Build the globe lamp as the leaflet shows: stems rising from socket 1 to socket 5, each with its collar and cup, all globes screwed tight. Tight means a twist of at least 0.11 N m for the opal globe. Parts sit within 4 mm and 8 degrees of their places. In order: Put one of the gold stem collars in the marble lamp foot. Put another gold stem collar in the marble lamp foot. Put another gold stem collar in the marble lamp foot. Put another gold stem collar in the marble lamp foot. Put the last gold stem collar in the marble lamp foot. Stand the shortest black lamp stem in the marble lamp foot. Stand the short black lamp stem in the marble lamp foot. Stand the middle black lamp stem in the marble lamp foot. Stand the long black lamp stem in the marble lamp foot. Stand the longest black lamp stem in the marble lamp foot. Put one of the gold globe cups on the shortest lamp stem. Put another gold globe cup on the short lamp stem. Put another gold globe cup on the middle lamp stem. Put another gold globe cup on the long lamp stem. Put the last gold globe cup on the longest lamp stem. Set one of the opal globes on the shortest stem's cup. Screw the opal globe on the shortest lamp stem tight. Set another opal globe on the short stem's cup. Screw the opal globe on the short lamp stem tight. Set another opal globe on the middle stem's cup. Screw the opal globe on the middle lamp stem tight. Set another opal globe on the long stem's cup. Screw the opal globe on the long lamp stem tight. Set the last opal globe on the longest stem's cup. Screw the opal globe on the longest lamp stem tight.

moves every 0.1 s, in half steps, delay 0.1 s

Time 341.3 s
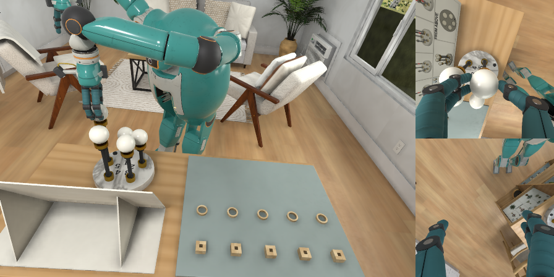C538 R369578501500600499580499440126t500425646i512574647m488574647e375521576 L429599401499600500492500600043t500530645i512470646m488470646e502554409

L500502500497604500500
L501500499499606499500
L500500500500604500500
L500502500500604500500
L500502500500596500500
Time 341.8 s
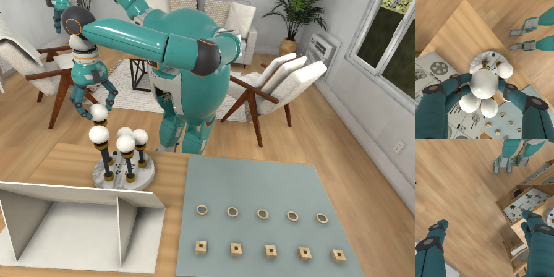C538 R369578501500600499580499440126t500425646i512574647m488574647e375521576 L429599401499600500579500561043t500530645i512470646m488470646e502556409

L500500500500560500500
hold
hold
hold
L500500500500498500500t500489498i500508499m500508499
L500500500500492500500t500500499i500501500m500501500
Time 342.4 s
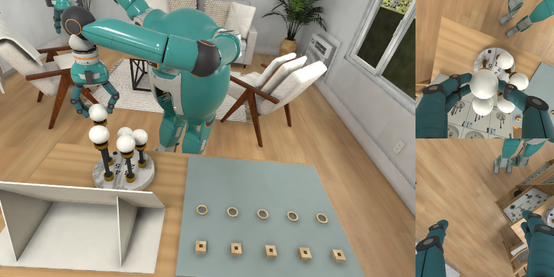C538 R369578501500600499580499440126t500425646i512574647m488574647e375521576 L429599401500600500596500529043t500530645i512470646m488470646e502557409

L500502500500480500500t500501500i500499500m500499500
L500502500500462500500t500503500i500497500m500497500
L500502500500432500500t500503500i500496500m500496500
L499500499500406500500e501490501
L499500499500394500500t500502500i500498500
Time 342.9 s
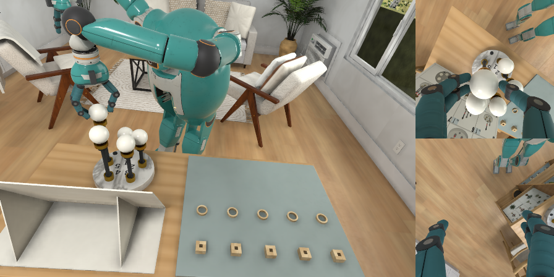C538 R369578501500600499580499440126t500425646i512574647m488574647e375521576 L429599401500600500582500557050t500534645i512467647m488467647e502556409

L500498500500390500500i500498500
L501500501501390499500t500501500
L500500500503392500500m500499500
L499500499500392500500
L499500499500392500500
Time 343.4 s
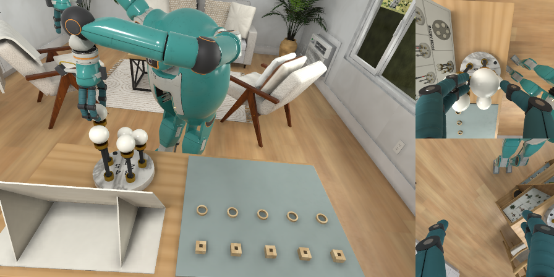C538 R369578501500600499580499440126t500425646i512574647m488574647e375521576 L429599401500600500493500600054t500536645i512465646m488465646e502555409

L499500501500392500500
L500500500500392500500
L500500500500392500500
L500500500500392500500
L499500501501392499500e500488503
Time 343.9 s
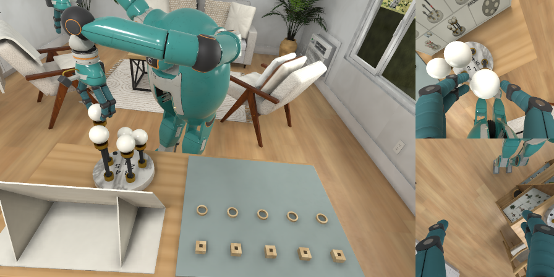C538 R369578501500600499580499440126t500425646i512574647m488574647e375521576 L429599401500600500411500545054t500536645i512465646m488465646e502553410

L499502501501392499500
L500500500500390500500
L500500500500392500500
L500500500500392500500
L500500500500400500500
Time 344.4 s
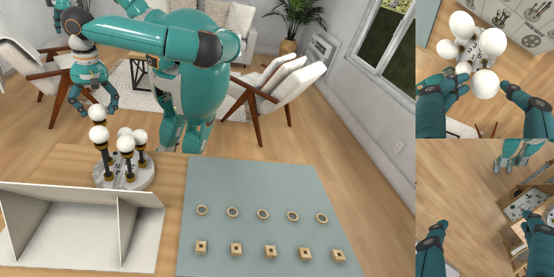C538 R369578501500600499580499440126t500425646i512574647m488574647e375521576 L429599401500600500416500446054t500536645i512465646m488465646e502551410

L500500500501438501500
L500500500501480501500
L500500500500496500500
hold
hold
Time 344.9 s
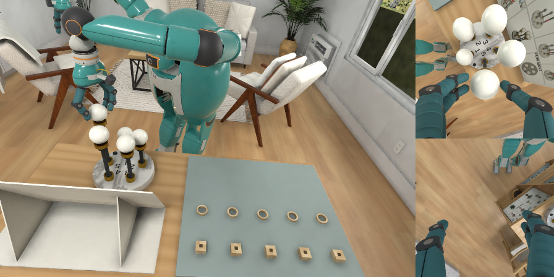C538 R369578501500600499580499440126t500425646i512574647m488574647e375521576 L429599401499600500451500413054t500536645i512465646m488465646e503550410

L500500500500504500500t500496500i500504500m500504500
L500500500500508500500t500495500i500505500m500505500
L500500500500520500500
L500500500500536500500t500495500i500505500m500505500
L500500500500562500500t500497500i500502500m500503500
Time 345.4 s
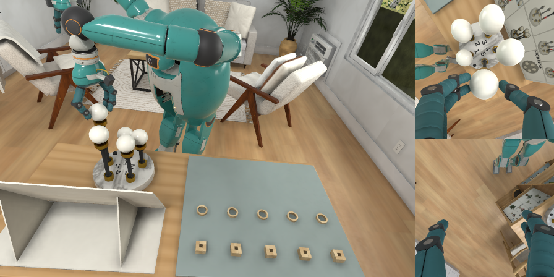C538 R369578501500600499580499440126t500425646i512574647m488574647e375521576 L429599401499600500444500417047t500533645i512468647m488468647e502550410

L500500500500582500500t500489497i500508498m500508498
L500502500500590500500t500481495i500514497m500514497
L500502500500592500500t500479494i500516496m500515496
L500500500499592501500t500479494i500516496m500516496
L500500500499592501500i500516496m500517496
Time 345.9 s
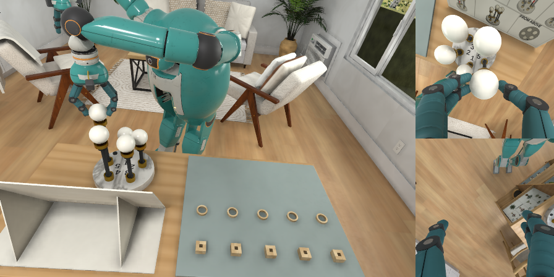C538 R369578501500600499580499440126t500425646i512574647m488574647e375521576 L429599401500600501403500476044t500531645i512470646m488470646e502552410

L500500500500592500500
L500500500499592499500
L500500500497592500500e500498500
L500500500499592501500
L501500499500592500500
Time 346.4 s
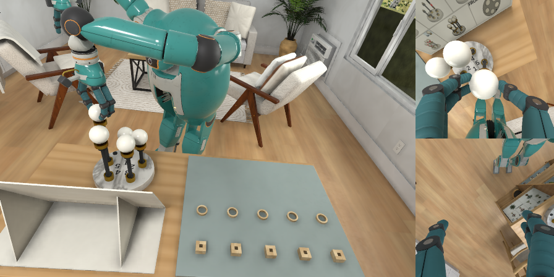C538 R369578501500600499580499440126t500425646i512574647m488574647e375521576 L429599401500600500420500560043t500530645i512470646m488470646e502553410

L501500499500588500500
L500500500500566500500
L500500500500544500500
L500500500500534500500
L500500500500530500500
